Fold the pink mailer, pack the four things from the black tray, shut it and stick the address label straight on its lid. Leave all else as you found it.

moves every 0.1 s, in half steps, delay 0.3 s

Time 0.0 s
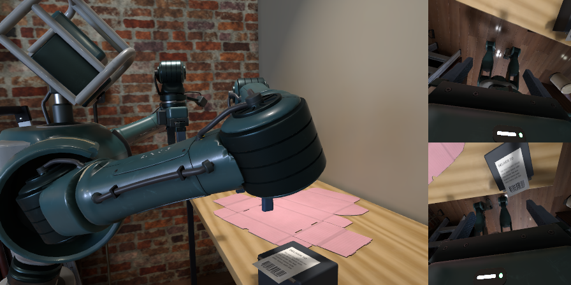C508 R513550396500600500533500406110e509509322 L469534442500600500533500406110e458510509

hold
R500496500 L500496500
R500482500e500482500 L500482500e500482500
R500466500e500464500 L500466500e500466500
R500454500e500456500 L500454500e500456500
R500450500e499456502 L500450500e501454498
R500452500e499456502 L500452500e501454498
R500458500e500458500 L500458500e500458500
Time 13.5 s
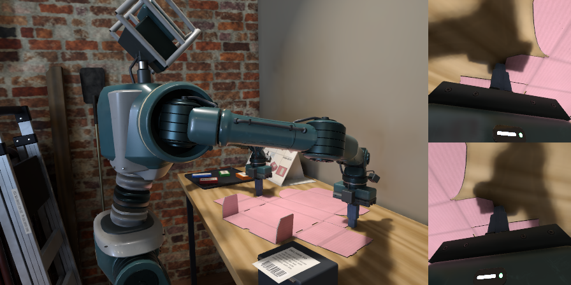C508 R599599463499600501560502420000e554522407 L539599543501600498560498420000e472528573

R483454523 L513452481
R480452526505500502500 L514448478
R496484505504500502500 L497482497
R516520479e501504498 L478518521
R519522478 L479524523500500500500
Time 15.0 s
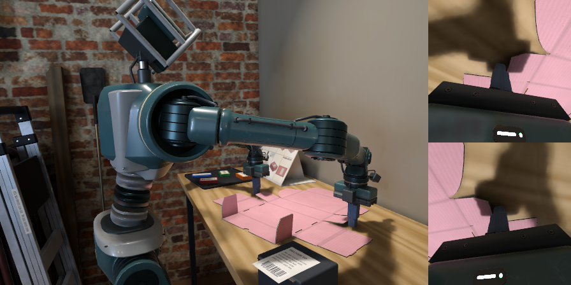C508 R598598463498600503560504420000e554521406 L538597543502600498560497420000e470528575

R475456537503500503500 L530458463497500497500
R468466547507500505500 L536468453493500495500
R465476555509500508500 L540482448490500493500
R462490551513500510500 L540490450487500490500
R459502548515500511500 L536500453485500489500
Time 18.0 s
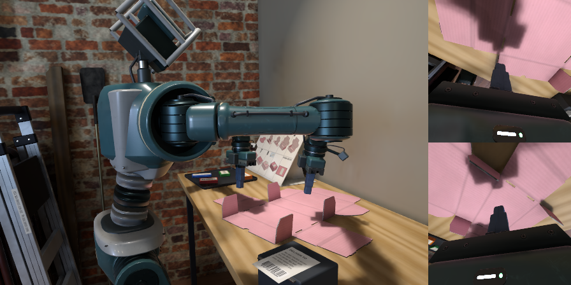C508 R567576478487598512481509402000e554510400 L513576499493599491560497420000e480521568

R453504503497558512500
R462532503498548510500 L498500499499500502500
R475558502499532506500
R487544501501516503500
hold
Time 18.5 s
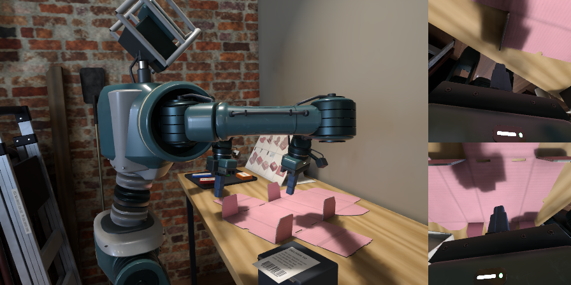C508 R553576479484597519430503429000e554510395 L496578485486599490560500420000e484526563

R498500499500500500500
R500500500
R502504501500500500540
R503516499500500500540
R501530498500500500540
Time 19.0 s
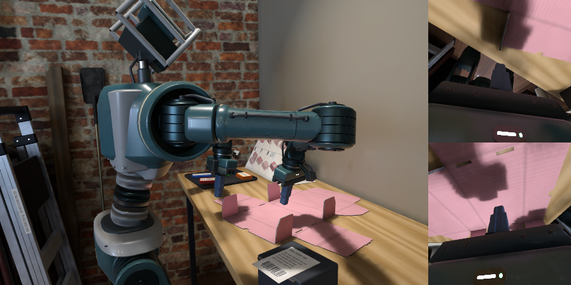C508 R550584479485597521420500440000e553514395 L496578485486598490560500420000e484526563

R503534499500500500540
R502532501500500500540 L502506501501500498500
R500530500500500500540 L504532502507500490500
R500530500500500500538 L503556503512500483500
R501528498 L499560502514500482500
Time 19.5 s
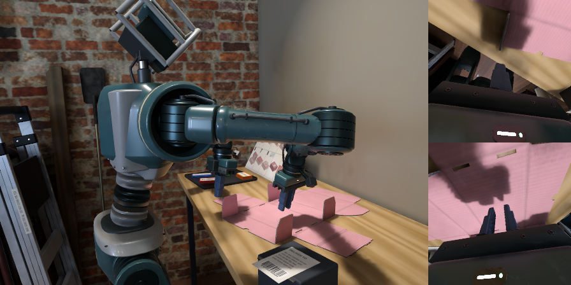C508 R550589479485597521420500440024e553516395 L496578485486598490560500420000e484526563

R501524498 L499552502512500483500
R499524497 L499538502
R500526500 L500524504502500496500
R499524502 L507512510
L513500510
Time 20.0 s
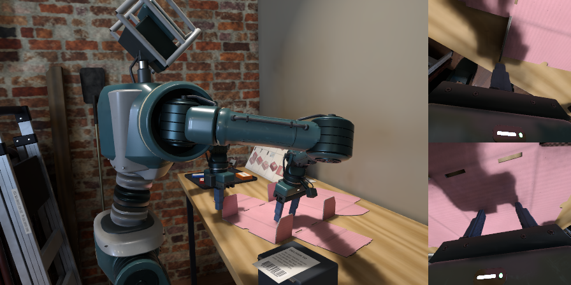C508 R550597479484596521420500440069e553520396 L496590485499600499560500420000e485530560

L515482511
L513466510
L523460517
L533458523
R498524499 L542460529
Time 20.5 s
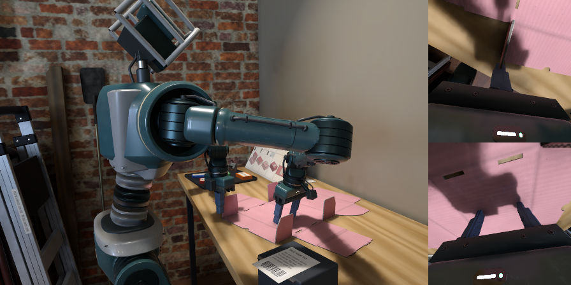C508 R550598479484597521420500440071e553521397 L497592487500600500560500420000e484530561

L548464534
L549478537
L552488540
L558500543
L558514541
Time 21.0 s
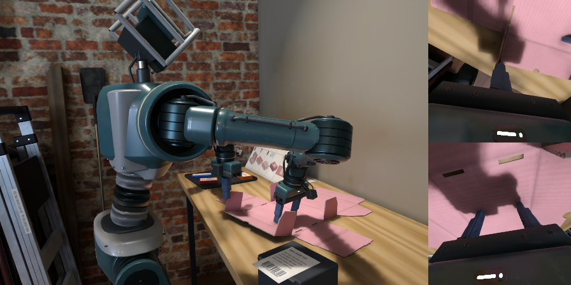C508 R551598480485596521419500441071e553521397 L504581492499600499560500420000e483523564

L554526537
L545536533
L526538520
L505530504
L477510488
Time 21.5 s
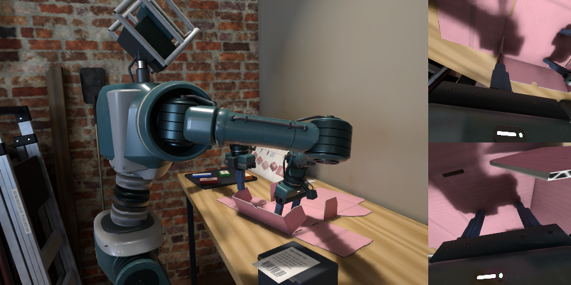C508 R551598480485596521419500441071e553521397 L518578502501600500560500420000e482519567

L464492478
L479476489
L509464508
L545470531
L571486547
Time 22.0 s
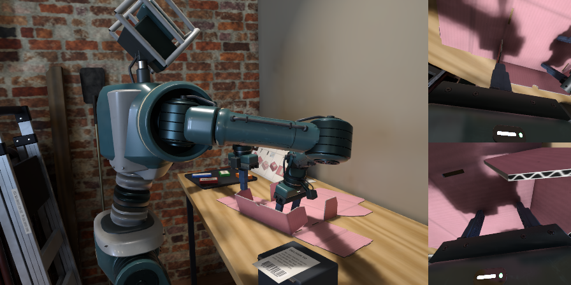C508 R551598480485596522419500441071e553521397 L518578502501600501560500420000e481519567

L582496558
L579500559
L577504558
L582506562
L584510563
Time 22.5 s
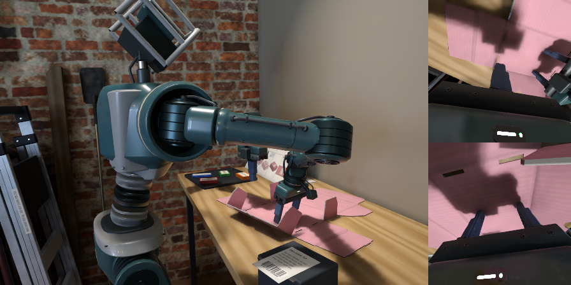C508 R551598480485596521419500441071e553521397 L531572511500600500560500420000e482516567

L585514561
L579526559
L570534555
L544524535
hold
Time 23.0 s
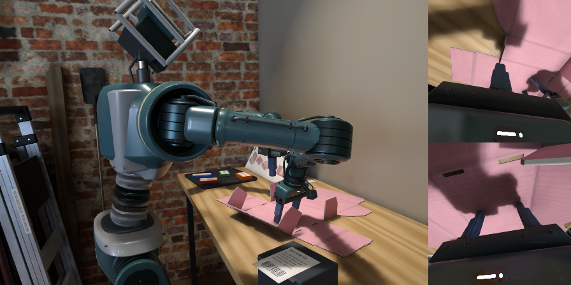C508 R551598480485596521419500441071e553521397 L552574528500600500560500420000e486516562

hold
hold
hold
hold
L504504500
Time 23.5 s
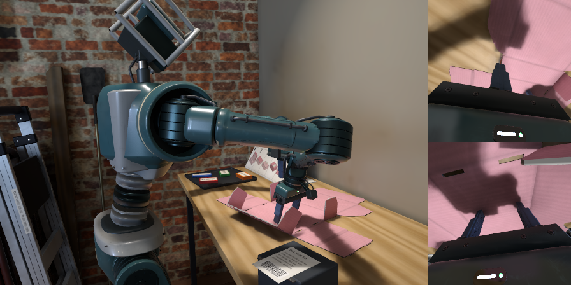C508 R551598480485596521419500441071e553521397 L562578535500600500560500420000e491518556

hold
L504504500
L503504499
hold
hold
L515502500500504500500
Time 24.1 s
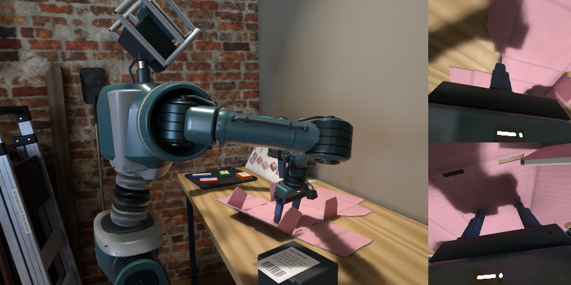C508 R551598480485596521419500441071e553521397 L562578535500600500560500420000e491518556

L526506501500508500500
L521532498
L510560498
L503566499
L503554499500502500500
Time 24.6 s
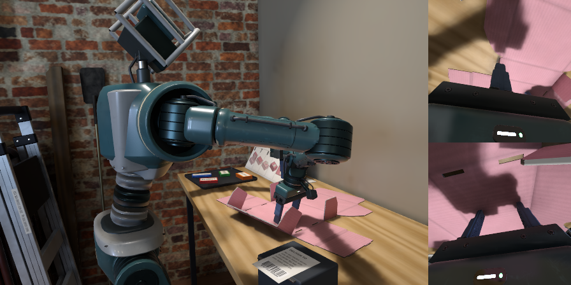C508 R551598480485596521419500441071e553521397 L565579535500600500557500418000e493518553

L504540502
L499526502
L495512498
L489500495
L488484493
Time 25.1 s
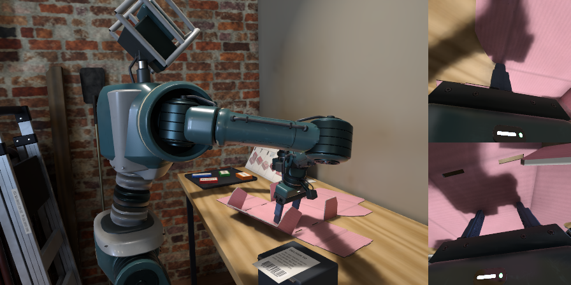C508 R551598480485596521419500441071e553521397 L566593535500600500556500417000e494525549

L486470492
L480458485
L472454479499500502500
L465460471503500497500
L459466469506500492500
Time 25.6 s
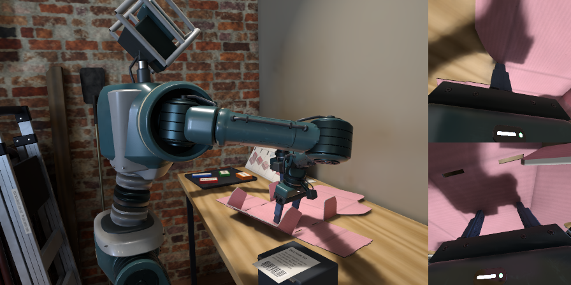C508 R551598479484596521420500440071e553521397 L563590534501600501556500417000e492524553

L453474464511500485500
L447482461516500479500
L443494460518500475500
L446506463515500476500
L452520466513500481500
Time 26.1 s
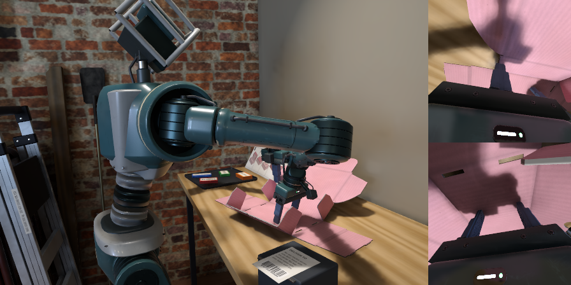C508 R551598479484596521420500440071e553521397 L554579527510599507556500417000e486518562

L461528470508500486500
L477526479505500493500
L492522492
hold
hold
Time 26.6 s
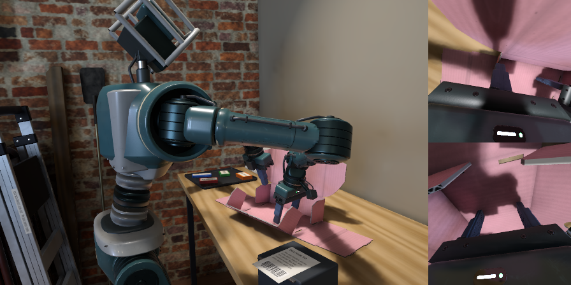C508 R551598479484596521420500440071e553521397 L541579518531593521556500417000e482517567

R496472489499502493500e501472487 L499518502499498502500
R492420479496504483500 L496522500
R494384473498504479500 L494524499499498502500
R493386462496504479500 L496528500
R497424437495504476500
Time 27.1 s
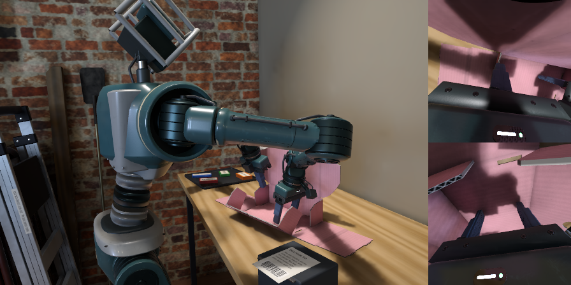C508 R550596478486597520420501440071e553519396 L539580517531592522557500418000e482517566

R501464413495504472500
R503492399495504472500
R504506406495504476500
R502528440498504486500
R500542480e492512488
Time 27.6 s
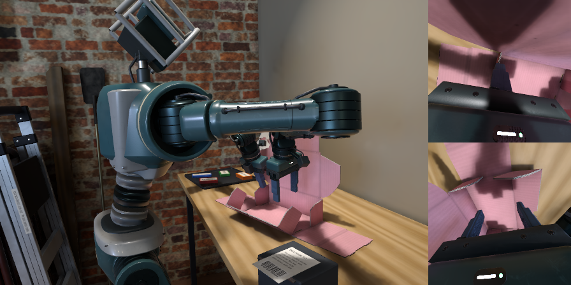C508 R548573464509598517420518443071e549506380 L539581517532592523558500418000e482517566

R504532502497500503500
R513510510496500505500
R523496517496500505500
R532488523495500507500
R538490528494500508500
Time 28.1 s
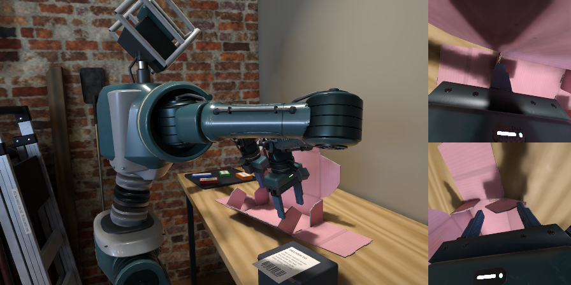C508 R549579450521597515421526444071e544508369 L539581517532592523558500418000e482518566

R540492533493500510500
R534498528493500510500
R529506524494500508500
R528514521495500507500
R530518522495500507500
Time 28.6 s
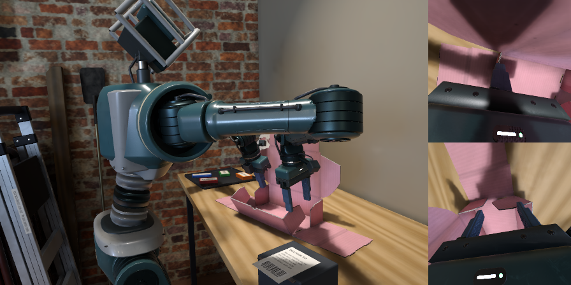C508 R556577456513599510419517443072e548506378 L539581517532592523558500418000e482518566

R530524522495500507500
R527528518495500507500
R516528509494500508500
R505528502494500508500 L491522500498500505500
R499522497498500505500e502502510 L475494502492500514500e496510500
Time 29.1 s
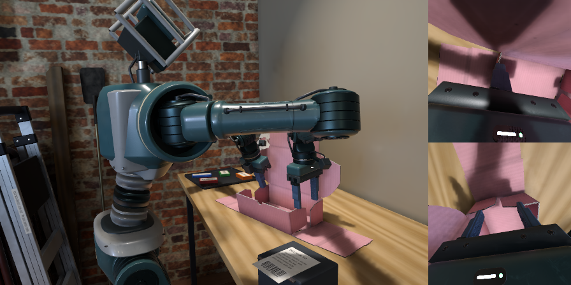C508 R564579462506600504419507442071e552507387 L539581517532592523558500418000e482518566

L451466511485500524500e471478531
L435462539481500524500e444468554
R499520493 L424480563481500522500
L415500583482500521500
L412510595483500519500
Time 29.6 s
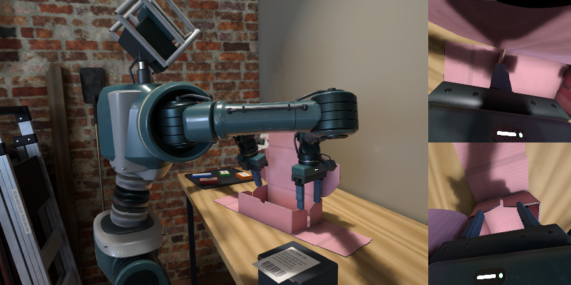C508 R566581464500600501419501442071e553507392 L534577518524595518558501418000e480516569

L416526592484500517500
L424546584486500518500
L454570554491500511500
L484580526
L499554508
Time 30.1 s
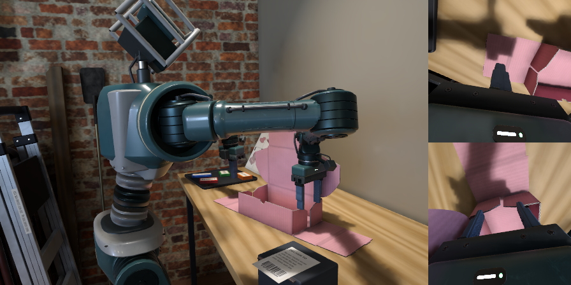C508 R566581464501600502419502442071e553507392 L511577539507600501558497418000e451515586

L503520503
hold
hold
hold
L501502498
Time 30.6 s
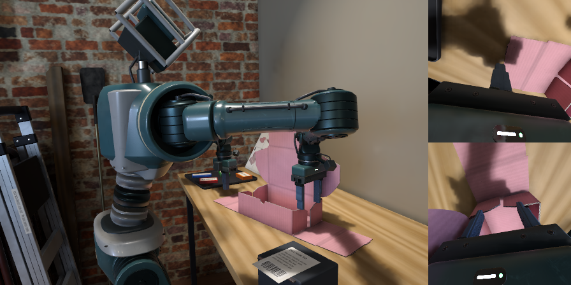C508 R566581464501600502419502442071e553507392 L505591547502600497558496418000e443520588

L497514497
L492534494499496502500
L489540495
L496532500
L503518499
L508508492
L510506487e514498498
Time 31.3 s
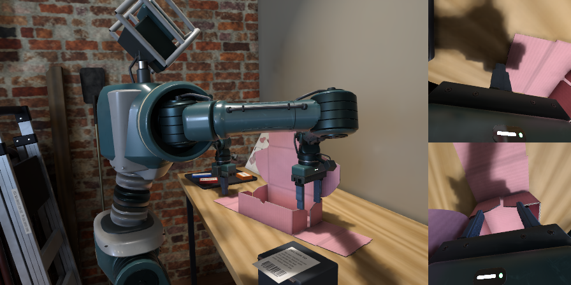C508 R566581464501600502419502442071e553507392 L503597546502600497559497419000e443522588

L511506485
L508506486
hold
L505502489
L505498489
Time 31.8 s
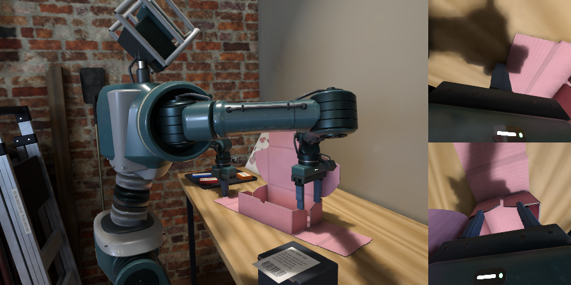C508 R566581464501600502419502442071e553507392 L504599545501600498560498420000e445523587

L507488490
L508474491
L512464488499500497500
L516456483
L522452475
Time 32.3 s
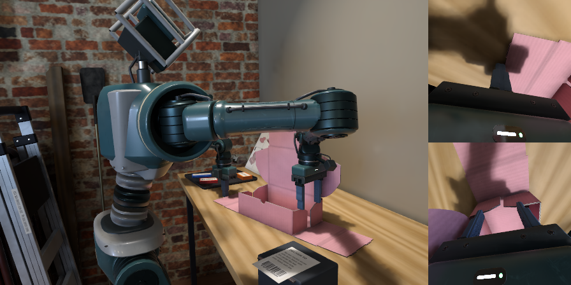C508 R566581464501600502419502442071e553507391 L504598545501600498559498420000e445523587

R498520495498500504500 L528454466
L531458459
L534466454
L518482475
L486502518
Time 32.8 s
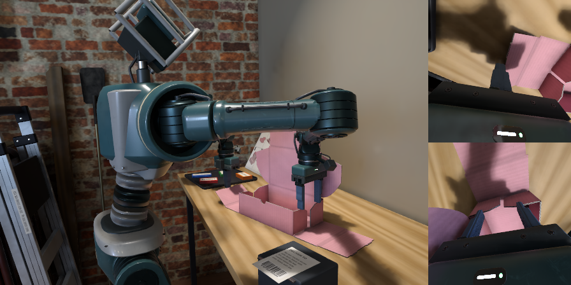C508 R566581464501600501418502442071e553507391 L507587541501600499560498420000e449519587

L464526547
L463556549
L473560536
L489530515
hold
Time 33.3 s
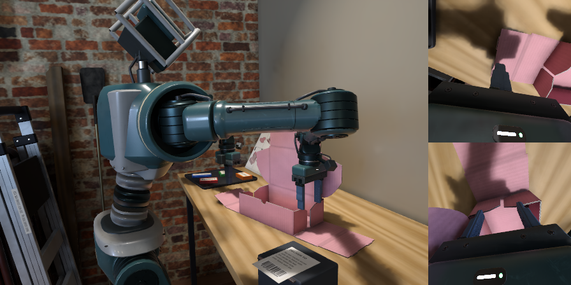C508 R566581464501600502418502442071e553507391 L507584541502600498559497420000e448518587

L502500501
hold
L505514498
L512540492
L516540488e526514492
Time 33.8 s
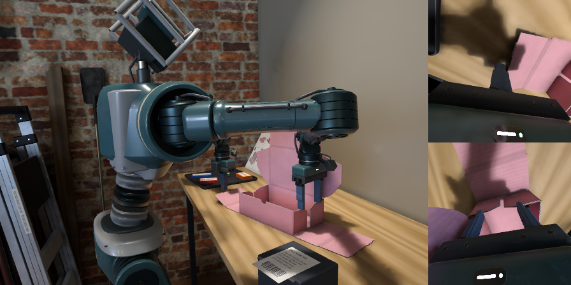C508 R566581464501600502418502442071e553507391 L503591545502600498559497420000e442520588

L517516486e525502493
L519480482
L522452475
L532432462
L541422451
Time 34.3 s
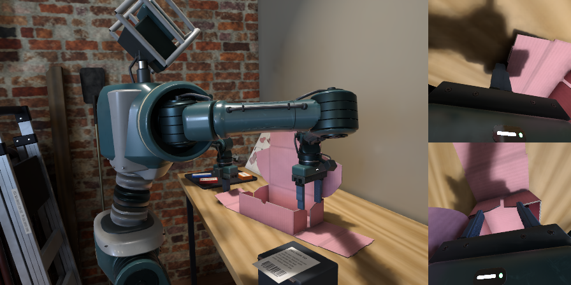C508 R566581464501600501418502442071e553507391 L506597543502600498560497420000e447522587

L551422439
L558430427
L546452440
L523480468
R497522497 L508496492
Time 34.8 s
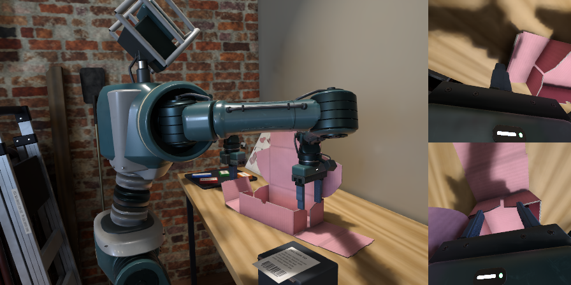C508 R566581464501600501418502443071e553507392 L514580532502600498559497420000e458517583

hold
hold
L503502499
L502504501495500498540
L498510505485500489540
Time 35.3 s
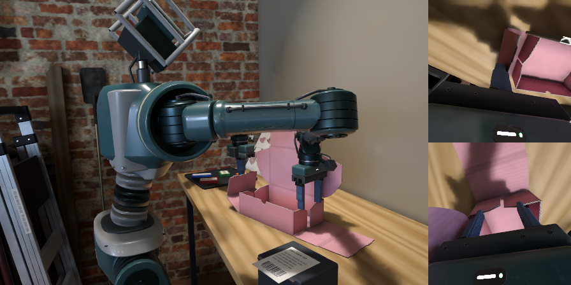C508 R566581464501600501418501442071e553507392 L520573525502600498559497420000e467515579

L498514505477500483540
L502514501470500478540
L504516495468502477540
L505518493468502477538
L506520492468500477500
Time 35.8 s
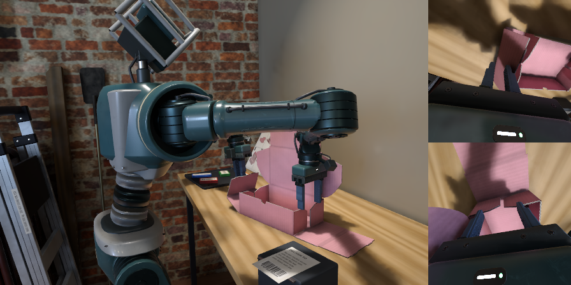C508 R566581464501600501418501442071e553507392 L519575525511598485558481421025e460517583

L507520490468500477500
L511520485468500477500e454522506
L516518479468500479500e470522500
L520514474475500482500
L524510471487500490500
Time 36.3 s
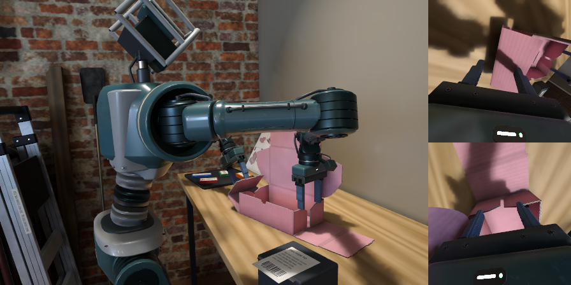C508 R566581464501600501418502442071e553507392 L520580523532585457550447432068e442525587

L521506477
hold
hold
hold
L508496491509500508468
